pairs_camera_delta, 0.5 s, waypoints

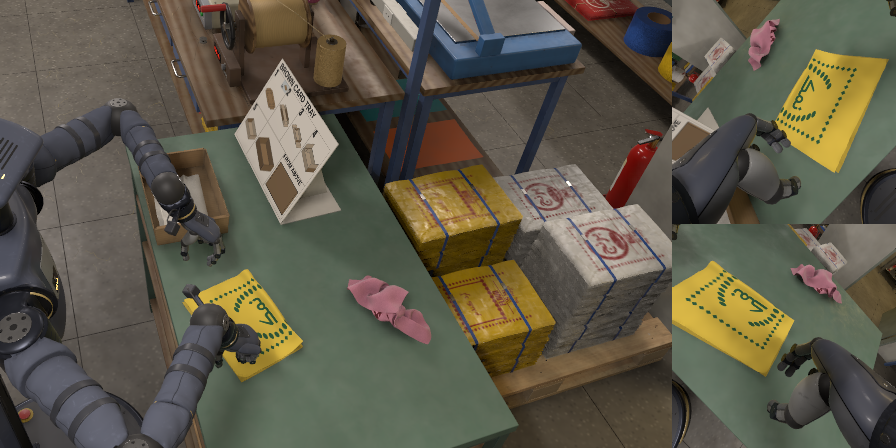R -230 294 1509, -30 71 63, 76 -22 61, 42, tips 15 18 124, 24 76 125, 7 75 125, -10 40 66, -22 39 60. L -338 84 1695, -31 71 63, -95 -15 -29, 42, tips 15 -18 124, 23 -75 125, 6 -75 125, -10 -40 66, -22 -39 60. Base. Camera 2270, 11 -69 -72

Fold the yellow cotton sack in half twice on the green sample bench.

R: position x=-2 y=-13 z=+15 rotation rx=+2.1 ry=-5.5 rz=-8.6 grip=+21 thumb thumb_x=+0 thumb_y=-11 thumb_z=+0 index index_x=+0 index_y=+10 index_z=+0 middle middle_x=+0 middle_y=+11 middle_z=+0 ring ring_x=+0 ring_y=+0 ring_z=+0 little little_x=+0 little_y=+0 little_z=-1 | L: position x=+34 y=+1 z=+9 rotation rx=-0.4 ry=+6.8 rz=+4.4 grip=+22 thumb thumb_x=+0 thumb_y=+11 thumb_z=+0 index index_x=+0 index_y=-11 index_z=+0 middle middle_x=+0 middle_y=-11 middle_z=+0 ring ring_x=+0 ring_y=+0 ring_z=+0 little little_x=+0 little_y=+0 little_z=+0 | base forward=+0 left=+0 turn_left=+0.0
